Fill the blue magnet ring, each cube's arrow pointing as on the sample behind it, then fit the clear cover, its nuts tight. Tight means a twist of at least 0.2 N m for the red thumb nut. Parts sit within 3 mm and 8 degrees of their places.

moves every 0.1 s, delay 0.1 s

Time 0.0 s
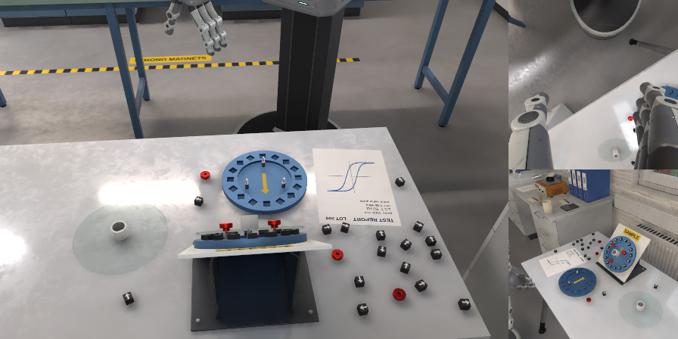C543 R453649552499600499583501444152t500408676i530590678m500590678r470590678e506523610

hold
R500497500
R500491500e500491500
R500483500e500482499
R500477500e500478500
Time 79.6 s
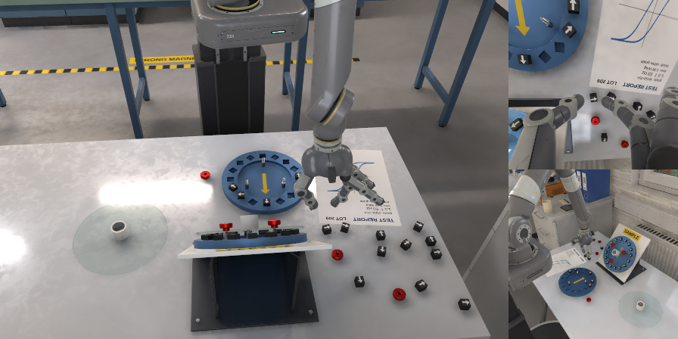C543 R544695428507600496599493507030t500472676i530620661m500525678r470624657e532536466

R547500480500499501500
R547500479500498501500i500504496
R547501480500498501500
R546501482500499501500
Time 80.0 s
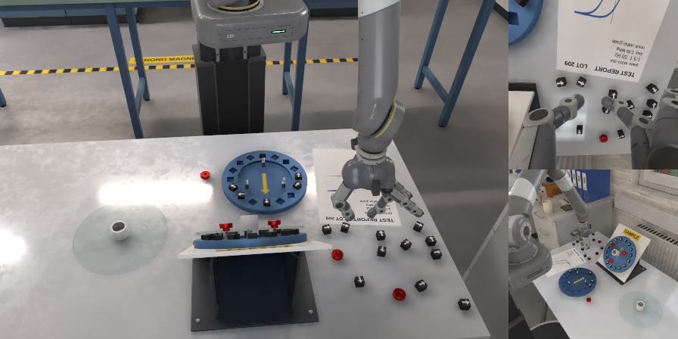C543 R565695419505600497599495509030t500472676i530621661m500525678r470625657e547545472

R545500483500499501500
R543501484
R540501484500499500500e515528502
R538501484i500505496e512529501
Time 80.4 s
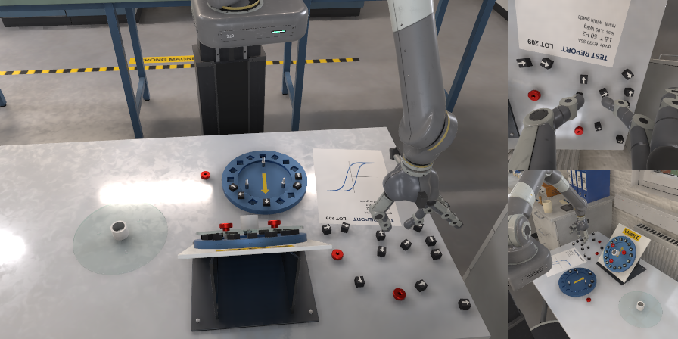C543 R585695411503600498599497511030t500472676i530621660m500525678r470625657e557557475

R536501485500499500500e509529498
R531504486500499500500i500503497
R526507487
R518514491500499499500
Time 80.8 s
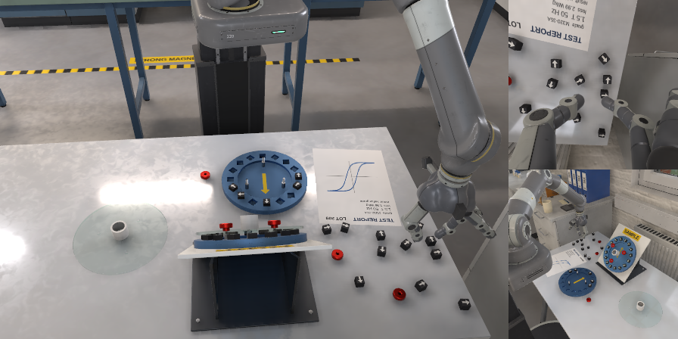C543 R601696405502600499599498512030t500472676i530625657m500525678r470625657e561570474

R512519496
R506520499
R503517500
R501514500
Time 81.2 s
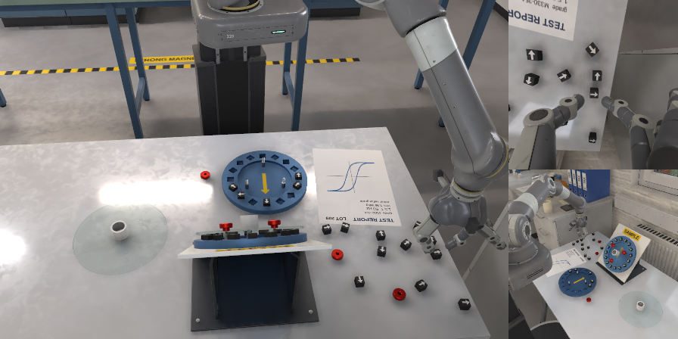C543 R607704402502600499599498513030t500472676i530625657m500525678r470625657e561582471

R500513501
R500508501
hold
hold
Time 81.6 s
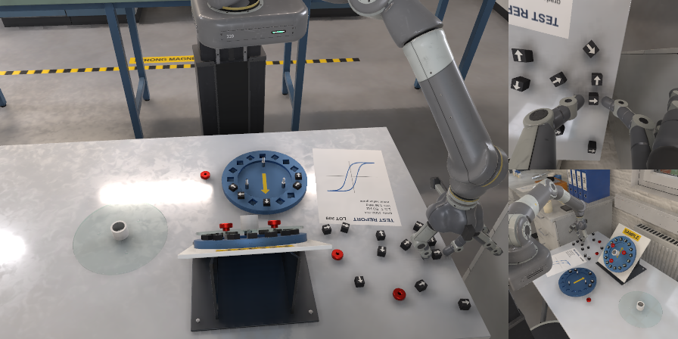C543 R607709403503600499599497513030t500472676i530625657m500525678r470625657e561586471

hold
Rt500505500m500496500
Rt500506500m500495500
Rt500506500m500495500
Rt500506500m500495500
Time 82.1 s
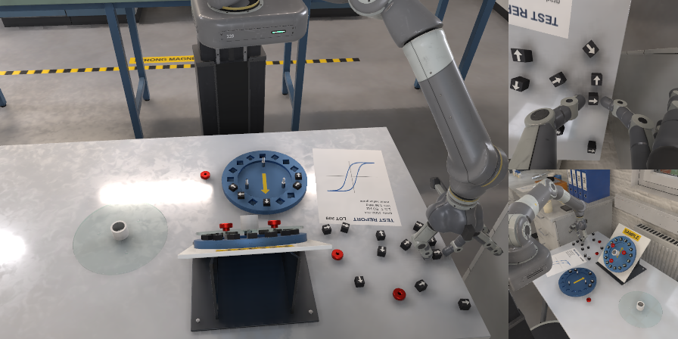C543 R607709403503600499599497513024t500475676i530625657m500522678r470625657e561586471

Rt500506500m500495500
Rt500506500m500495500
Rt500502499m500498499
Rt500505498i500496503m500492497r500498502
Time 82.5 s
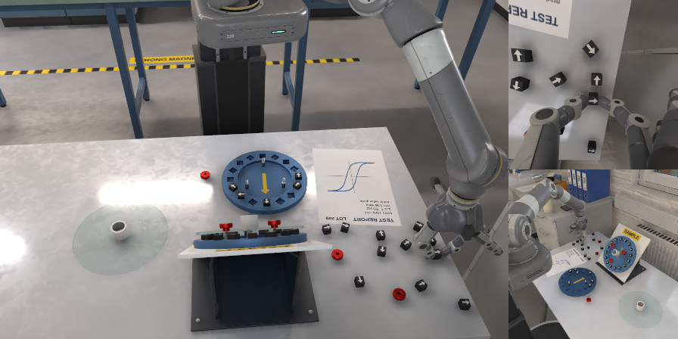C543 R607709403503600499599497513015t500480677i530625657m500519679r470625657e561586471

Rt500508496i500493506m500486494r500493506
Rt500510496i500493506m500485494
Rt500510496i500492506m500484494r500492507
Ri500492506r500492506
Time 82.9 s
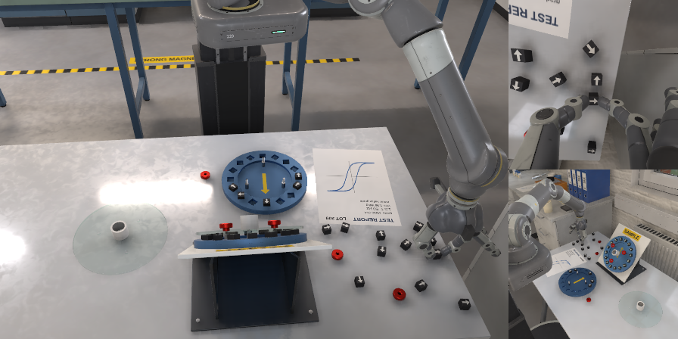C543 R607709403503600499599497513013t500481676i530619661m500518678r470620662e561586471

Ri500492506r500492506
Ri500492505r500492506
Ri500492505r500492505
R500498500i500492505r500495503
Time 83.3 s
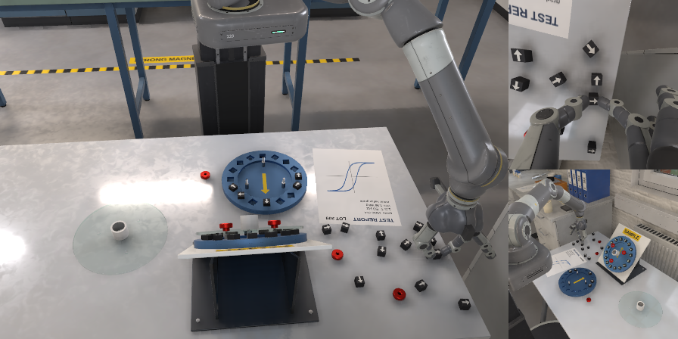C543 R607709403503600499599497513013t500481676i530610668m500517678r470611668e561586471

R500490500i500492505r500499501
R500480500i500492504r500497502
R499472502
R495469505i500496502r500499500
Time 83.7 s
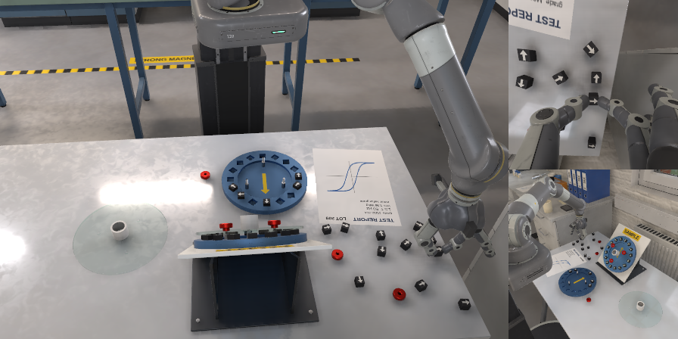C543 R607705403503600499599497513013t500481676i530601674m500517678r470607671e561582471

R482474511501501500500i500496502r500501499e500464511
R469482517r500500499e497460511
R461491521501501500500r500496502e493460507
R458497522501502500500e489464503
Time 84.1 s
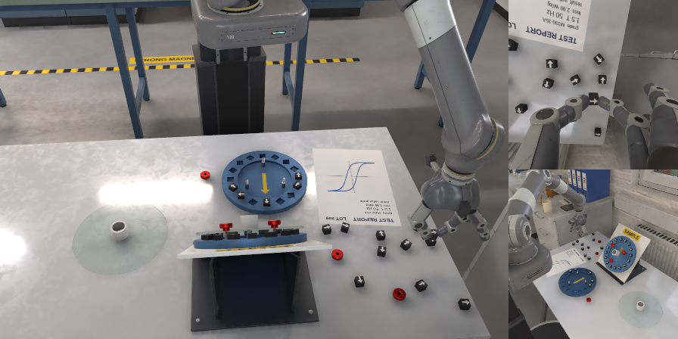C543 R600694407504600499599496512013t500481676i530595676m500517678r470604672e561566475

R455502523502502500500r500494503e486470500
R455502523502501499500e484473498
R454500523501501499500
R454500525501502500500r500497501
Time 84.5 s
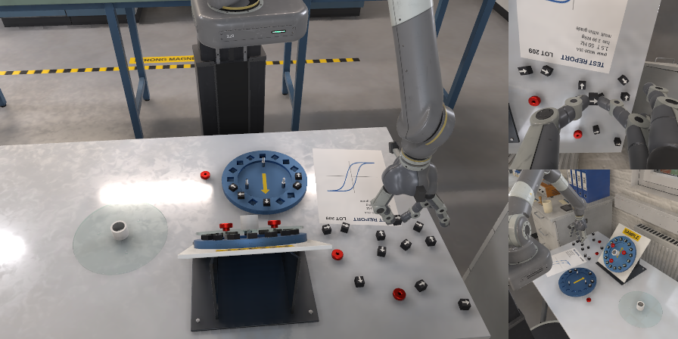C543 R580694417505600500599495510013t500481676i530595677m500517678r470598675e555551476

R455500524502502500500
R457499524
R458499523502501499500
R458501523502502499500
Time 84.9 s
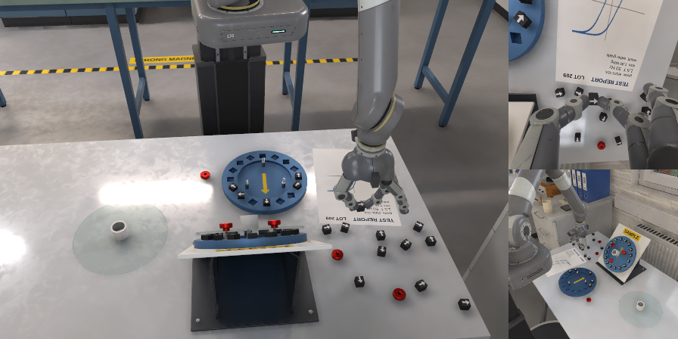C543 R561694428506600501599494508013t500481676i530595677m500517678r470595676e544540473

R459502522
R462502521501501500500e474490490
R466501520501501499500e474491490
R468500519501501499500e472492489
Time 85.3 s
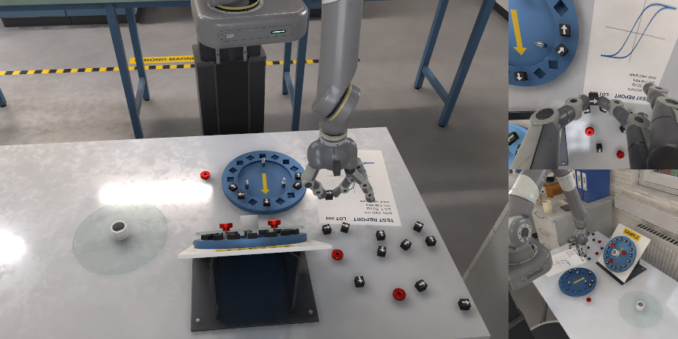C543 R543694438508600502600492506013t500481676i530595677m500517678r470595676e531534467

R470501517502501500500e471494489
R472503515e471497489
R476506513501501500500e473501487
R480510510e475506484
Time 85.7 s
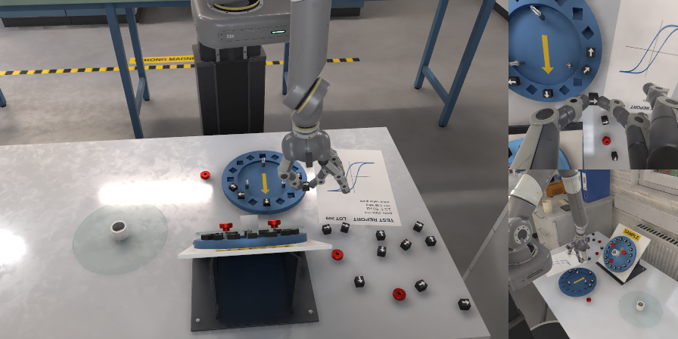C543 R530695445509600504600491504013t500481676i530595677m500517678r470595676e518531462

R487515506e481512484
R493516504e487514485
R497515502e492514488
R499512501e494512490
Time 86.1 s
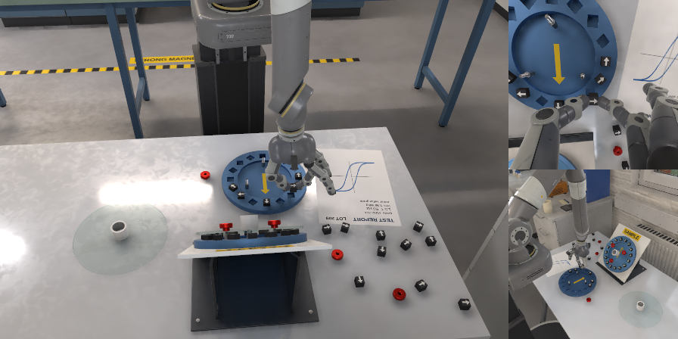C543 R524701449509600504600491503013t500481676i530595677m500517678r470595676e509536456

R500507500e496507495
Re499502498
hold
hold
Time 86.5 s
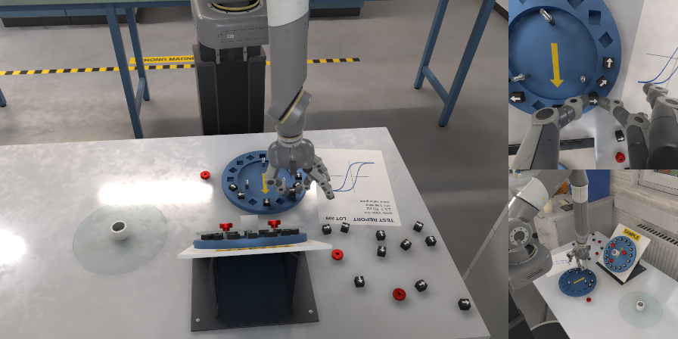C543 R523704449509600504600491503013t500481676i530595677m500517678r470595676e508539453

R499501500
R499502501
R499502501
R500502500
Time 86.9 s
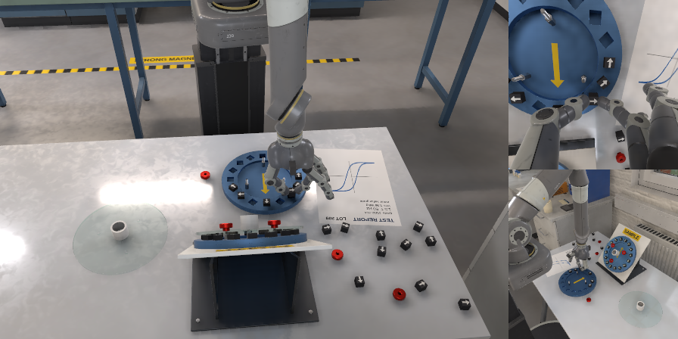C543 R523705449509600504600491504013t500481676i530595677m500517678r470595676e507539452

hold
R499500499
R498501499
R498501499
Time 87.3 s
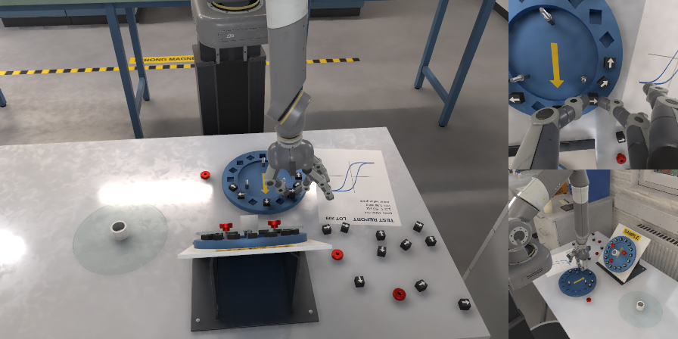C543 R523705449509600504600491503012t500481676i530595677m500517678r470595676e507540452

hold
hold
Rt500507498m500488496r500499500
Rt500502499m500496499r500499500
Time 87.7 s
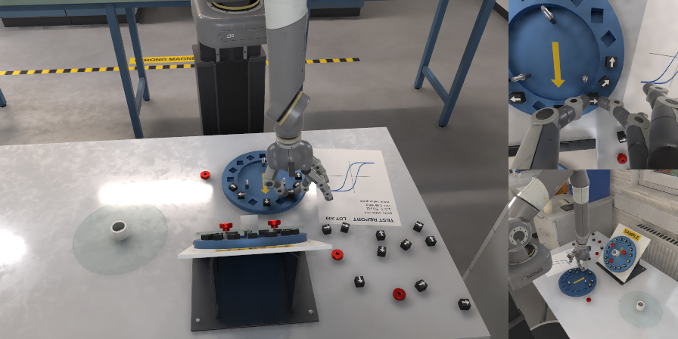C543 R522705448509600504600491503012t500482676i530595677m500517678r470595676e507540452

Rt500499500m500501500r500501500
Rt500498500m500502500r500501500
Rt500496500m500503500
Rt500495500m500503499
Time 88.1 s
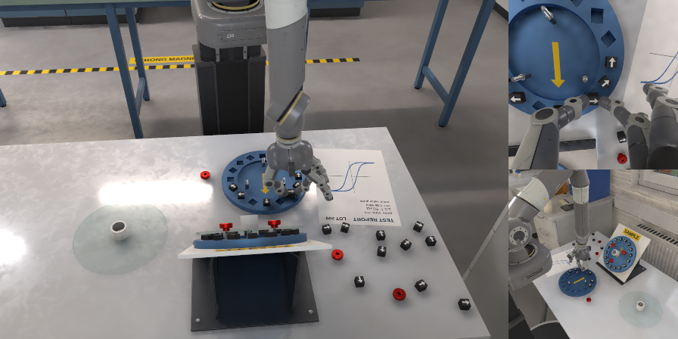C543 R522705448509600504600491503016t500481676i530595677m500520679r470596676e507540452

Rt500492500i500515492m500505499r500514492
Rt500491500i500517491m500504500r500519489
Rt500492500i500517490r500520488
Rt500494500i500516489r500517488
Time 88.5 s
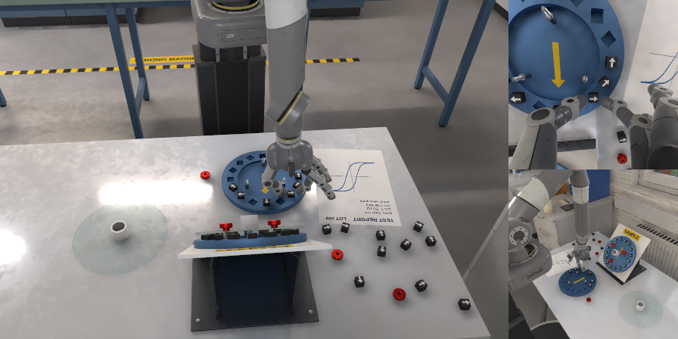C543 R522705448509600504600491503026t500475675i530605671m500524678r470606671e507540452

Rt500496501i500513490r500511491
Ri500510492r500507494
Ri500505496r500504497
Ri500504496
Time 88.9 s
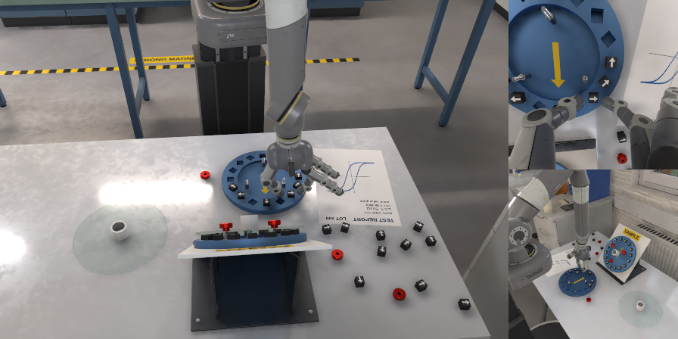C543 R523705448509600504600491503031t500471675i530621660m500525678r470622659e507540452

Rt500499501i500503497
R499499500
R499491500e503492507
R501482499t500501500e508483514
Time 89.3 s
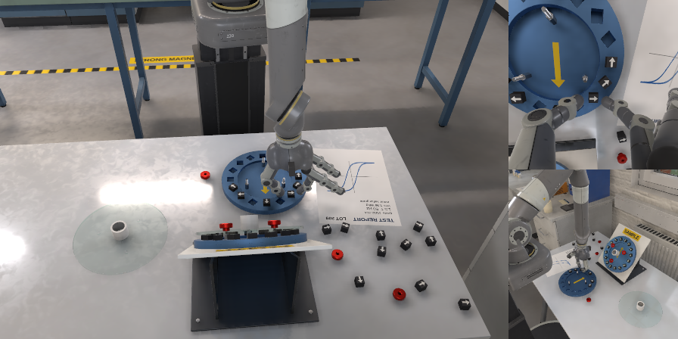C543 R522705448508600504600491503031t500470676i530624657m500525678r470625657e507540452

R506477494499501500500t500503500e515479519
R513478489498501500500e522482521
R523486481497500500500
R531494474496500501500
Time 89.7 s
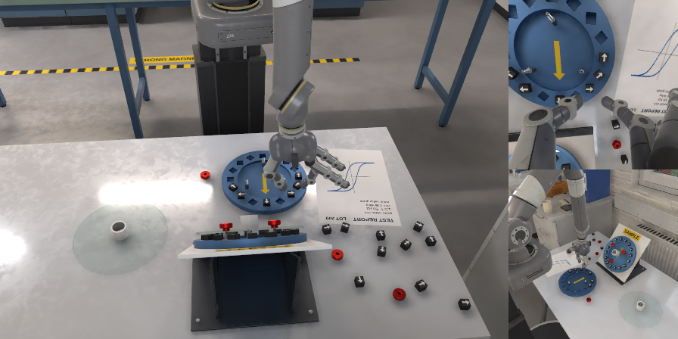C543 R525696446509600502600491503030t500472676i530625657m500525678r470624657e512532460

R536499469496501501500
R538501468495501501500
R537501469494501501500
R537500470493501501500
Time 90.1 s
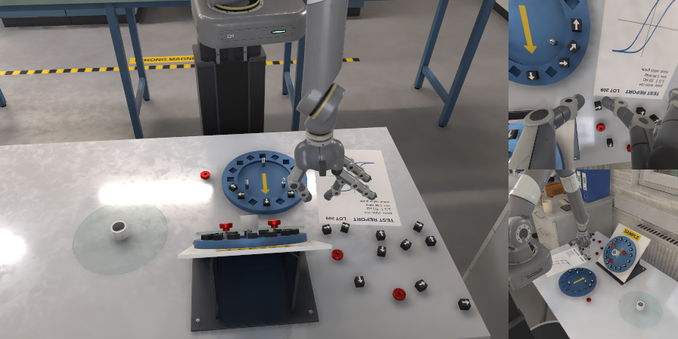C543 R540695433508600497600492502029t500473676i530625657m500525678r470624657e528534466

R538500470493501501500
R539501469493501501500
R539502470493501501500
R540502470493501501500e535524518
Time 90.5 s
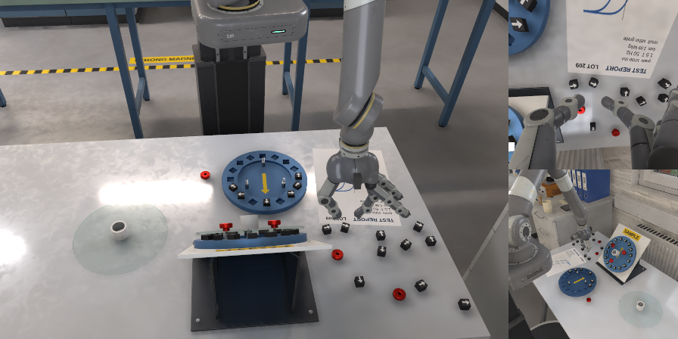C543 R557695419506599487600494501029t500473676i530625657m500525678r470624657e544541472

R540501468492501501500e533526518
R539500467492501501500e529528515
R538500468493501500500e525529513
R538501469493501500500
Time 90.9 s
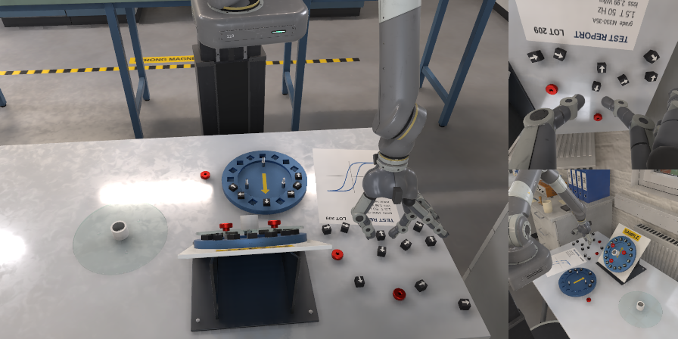C543 R574696405504597477600496500029t500473676i530625657m500525678r470624657e558552479

R538501469492501501500
R538500468493501501500
R536499467494501500500
R532499467494500500500
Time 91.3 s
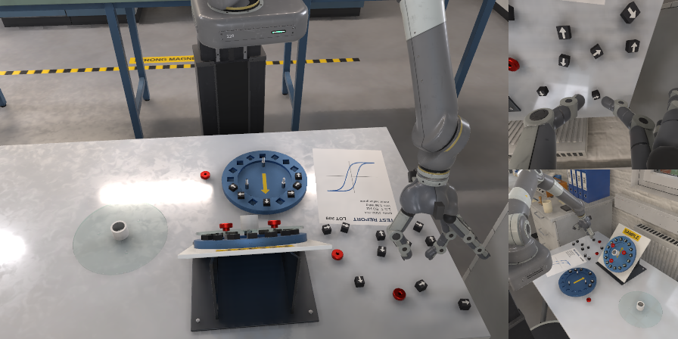C543 R592696392502595468600497498029t500473676i530625657m500525678r470624657e567568484

R528500470494500500500
R525500475495501499500
R523503478496501499500
R520507480496500500500
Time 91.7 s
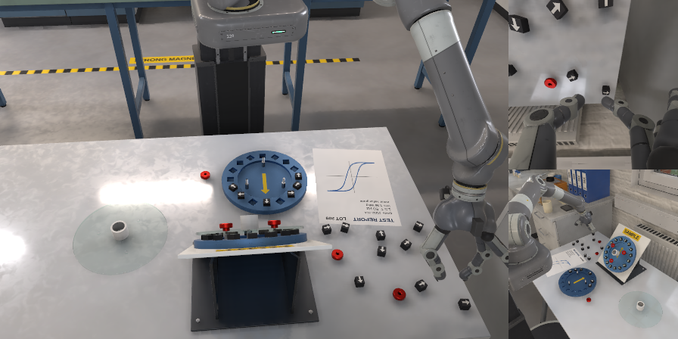C543 R605696379501592461600498497029t500473676i530625657m500525678r470624657e569583481

R514513486
R508517491497500499500
R503519496
R501519499
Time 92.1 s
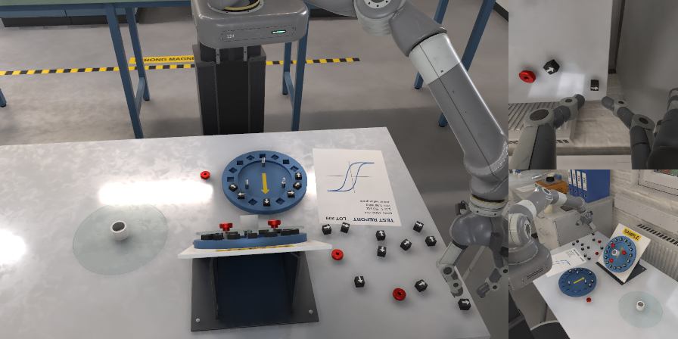C543 R612701373500590457600498497029t500473676i530625657m500525678r470624657e566597477

R501516499
R501512499
R500507500
hold
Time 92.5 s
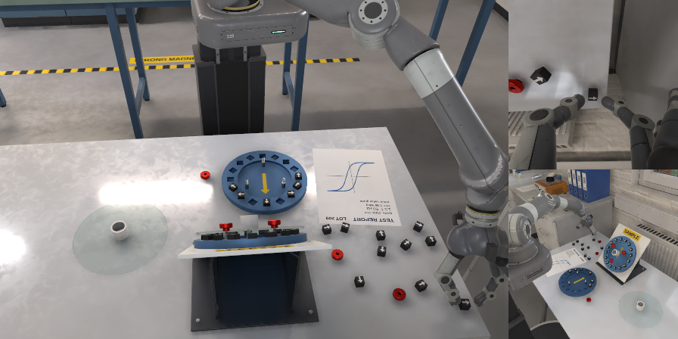C543 R613708372501590457600498497029t500473676i530625657m500525678r470624657e564604475

hold
hold
R500502499
R499503499
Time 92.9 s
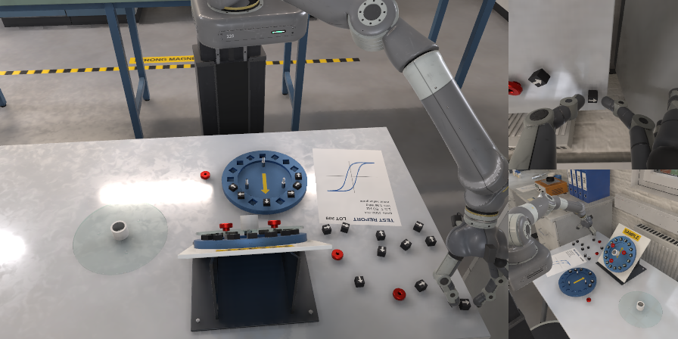C543 R613709372501590457600497497029t500473676i530625657m500525678r470624657e564605475

hold
hold
R500500500
hold
Rt500505500m500496500
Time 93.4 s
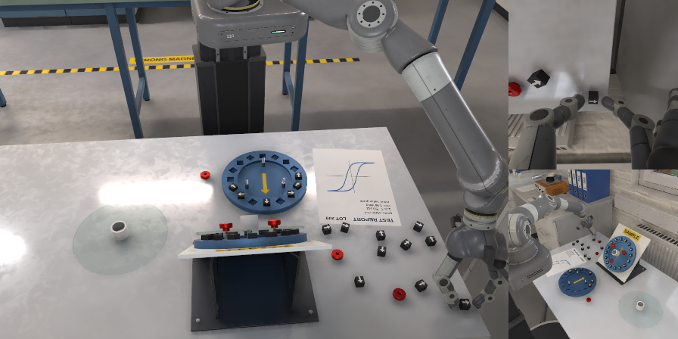C543 R613709372501590457600497497029t500473676i530625657m500525678r470624657e563605475

Rt500506500m500495500
Rm500495500
Rt500506500m500495500
Rt500506500m500495500
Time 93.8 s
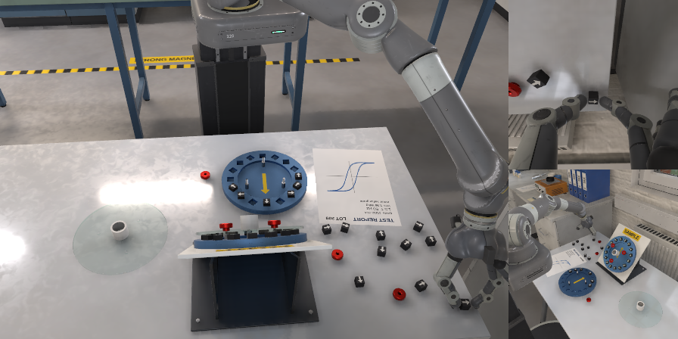C543 R613710372501590457600497497020t500477676i530625657m500521678r470624657e563606475

Rt500506500m500495500
Rt500502499m500497499
Rt500505497i500496503m500491496r500498502
Rt500508496i500493506m500485494r500494505
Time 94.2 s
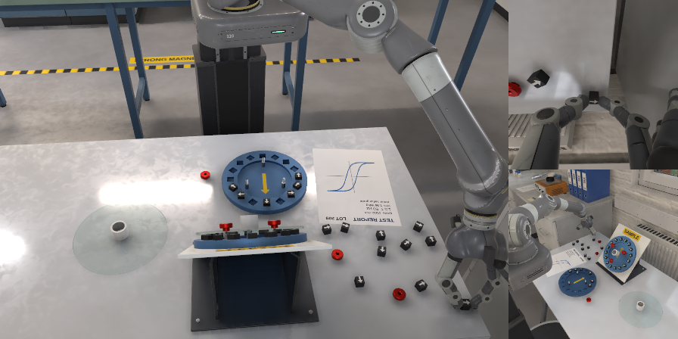C543 R613709372501590457600497497015t500481677i530625657m500519679r470624657e563605475

Rt500509496i500493506m500485494r500492507
Rt500510496i500492506m500485494r500492506
R500498500i500492506r500492506
R500489500i500492506r500492506
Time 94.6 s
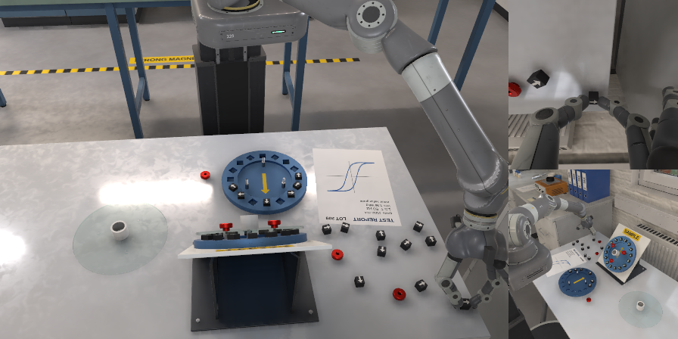C543 R613710372501590457600497497013t500481676i530617663m500517678r470617663e563606475

R499479500i500492505r500492505
R499471500500501500500t500509497i500492505r500492505e509478510
R496469502500503500500i500492505e511477512
R487475510500505500500i500492505r500493504e513467518
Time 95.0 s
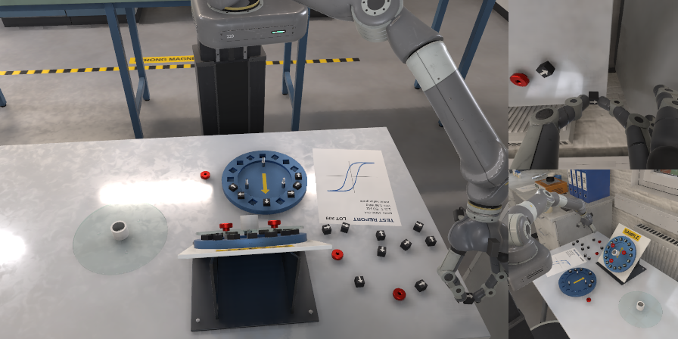C543 R612702372501590456600497497013t500481676i530607670m500517678r470607670e566599477

R478483519500505500500i500492504
R469491526500506500500
R461497530500507500500r500496502
R458499532500508500500i500497501
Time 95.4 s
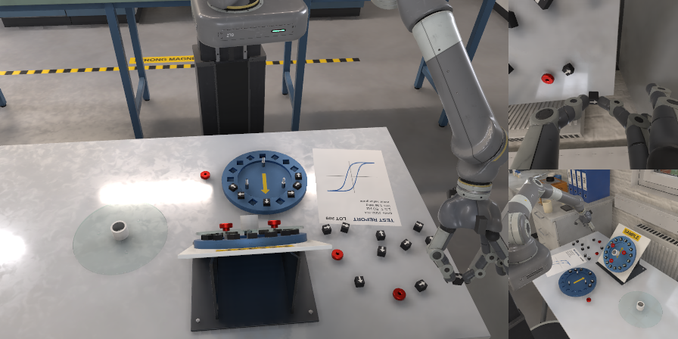C543 R603694379499590456599496489013t500481676i530598675m500517678r470601674e571582486

R459500532501509500500
R461501531501509500500r500498501
R461502529501509500500e501480515
R460501529501509500500
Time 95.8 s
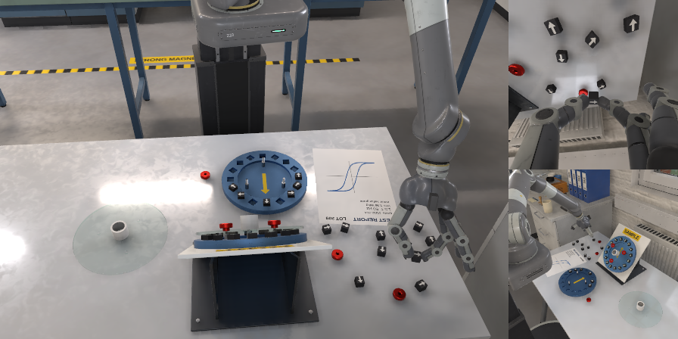C543 R586694393495590457597495477013t500481676i530595676m500517678r470598675e573567494

R459499528501510500500
R459498528501510499500
R459500530501510499500
R458500531501510500500
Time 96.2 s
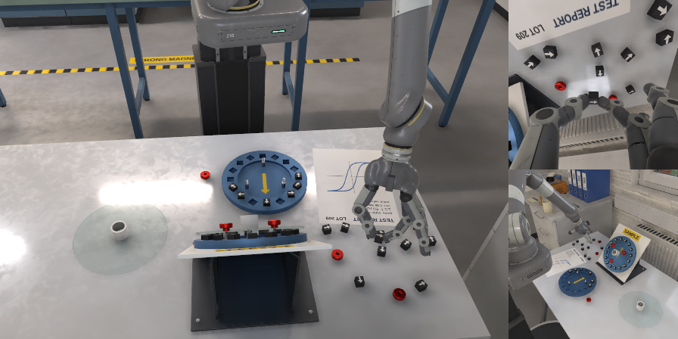C543 R568693406490590458593493464013t500481676i530595676m500517678r470597676e570557497

R458501531501509500500
R458502530501509500500
R457503529501509500500
R459503529501509499500
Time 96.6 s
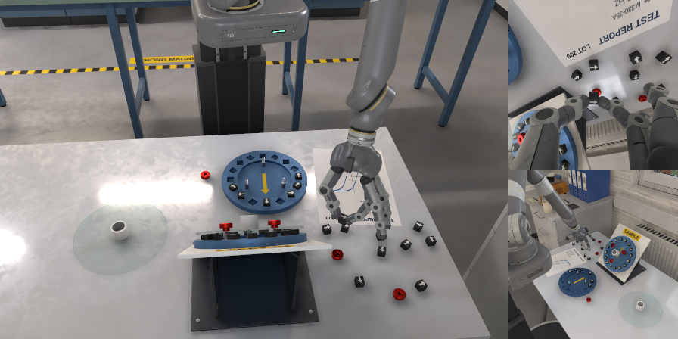C543 R550694420486591460587492451013t500481676i530595676m500517678r470597676e564546494

R462503529501508499500
R465502527501507500500
R469502524501506500500e475490479
R472501522501505500500e475491479
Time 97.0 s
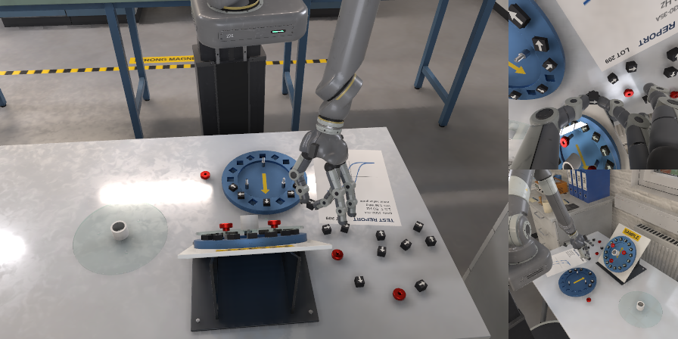C543 R533695432482591463580491441013t500481676i530595676m500517678r470597676e552538484

R472501521501504500500e479493483
R477503519501504499500
R481507517501503500500
R486512511501502500500
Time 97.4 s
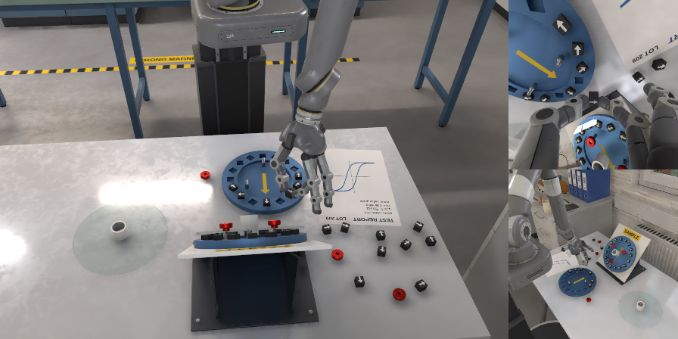C543 R522696442480592465576491435013t500481676i530595676m500517678r470597676e542535475

R492516506500502500500
R497516503
R500515502
R500510501
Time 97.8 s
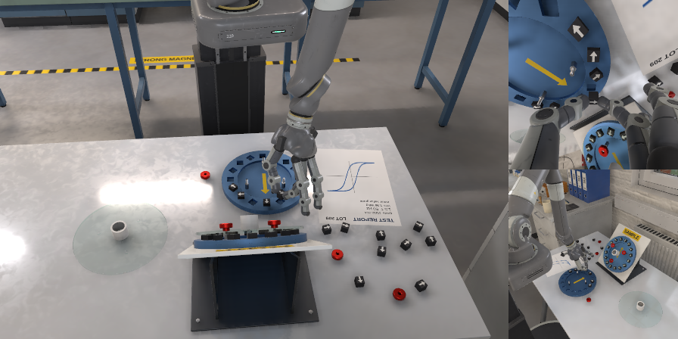C543 R517702445479592466574492433013t500481676i530595676m500517678r470597676e540541469

hold
R500500500
hold
hold
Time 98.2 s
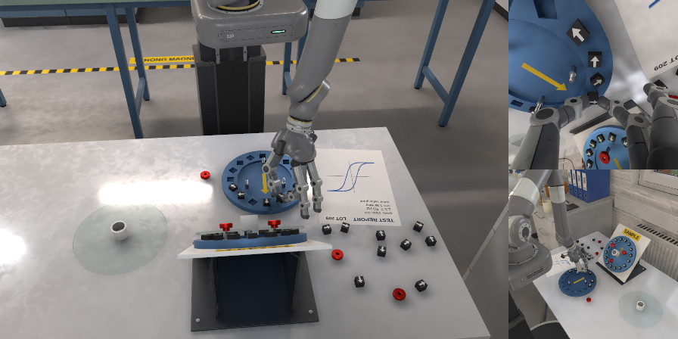C543 R518704445479592466574492433013t500481676i530595676m500517678r470597676e541544467

R500501500
R500502500
R499502500
R499502501
R498502501
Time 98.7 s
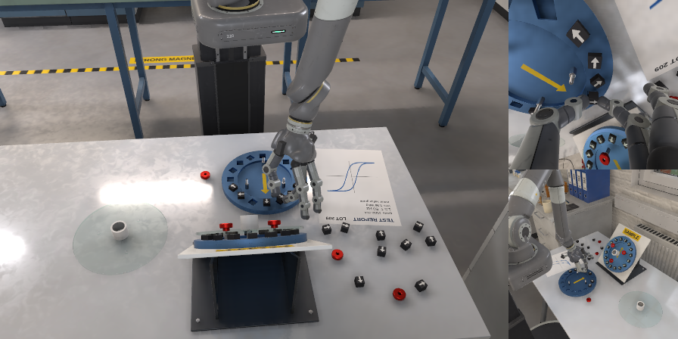C543 R518705445479592466574492433013t500481676i530595676m500517678r470597676e541544467

R498501500
R498500500501500500500
R498500500
hold
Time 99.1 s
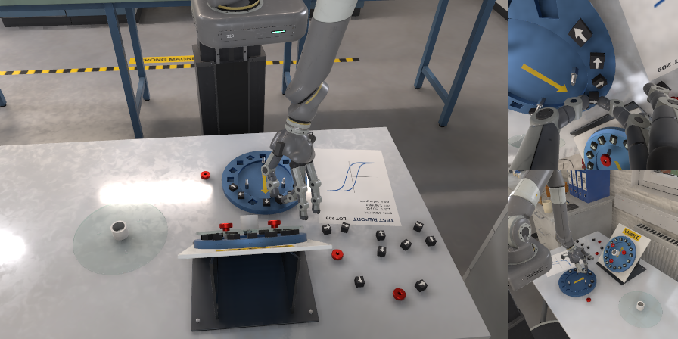C543 R517706446479592466574492433013t500481676i530595676m500517678r470597676e540545466

hold
R499500500
R500501500500500503500
R501501500500500505500
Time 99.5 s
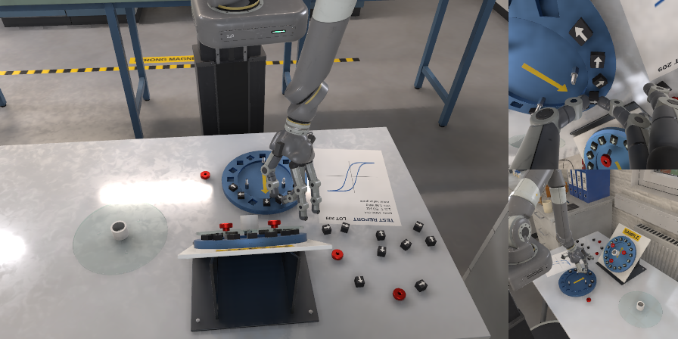C543 R516706445479592466574492433012t500482676i530595676m500517678r470597676e540545466

hold
R500500500499500502500
hold
R500500500500500500500
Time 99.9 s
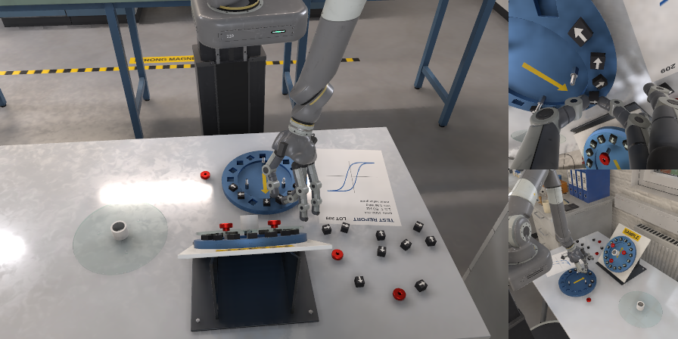C543 R517706445475591466574495433013t500482676i530595676m500517678r470597676e547546471

hold
hold
Rt500507498m500488496r500499500
Rt500502499m500496499
